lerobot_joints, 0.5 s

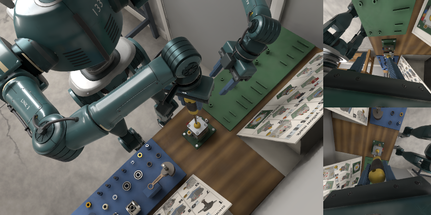R joints 99 1 -82 76 -83 100 -38, 442 70 255, 0 0 -100, -91 -42 0, 33. L joints 65 58 -62 100 -68 88 108, 417 198 160, -22 -54 -81, 93 -38 0, 60. Torso joints 480. Base. Camera 692 -94 888, -42 14 -89, 66 72 -20
{"right_j1.pos": 99.4, "right_j2.pos": 0.7, "right_j3.pos": -82.0, "right_j4.pos": 76.4, "right_j5.pos": -82.8, "right_j6.pos": 100.0, "right_j7.pos": -38.2, "right_grip.pos": 30, "left_j1.pos": 65.1, "left_j2.pos": 57.5, "left_j3.pos": -62.1, "left_j4.pos": 100.4, "left_j5.pos": -67.6, "left_j6.pos": 87.5, "left_j7.pos": 108.3, "left_grip.pos": 54, "t1.pos": 480.3, "forward.pos": 0.0, "left.pos": 0.0, "turn_left.pos": 0.0}

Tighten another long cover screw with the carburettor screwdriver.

{"right_j1.pos": 98.2, "right_j2.pos": -1.7, "right_j3.pos": -80.6, "right_j4.pos": 72.3, "right_j5.pos": -84.8, "right_j6.pos": 101.0, "right_j7.pos": -99.9, "right_grip.pos": 0, "left_j1.pos": 65.1, "left_j2.pos": 57.6, "left_j3.pos": -62.0, "left_j4.pos": 100.4, "left_j5.pos": -67.6, "left_j6.pos": 87.5, "left_j7.pos": 108.3, "left_grip.pos": 54, "t1.pos": 480.3, "forward.pos": -0.1, "left.pos": 0.1, "turn_left.pos": 0.0}
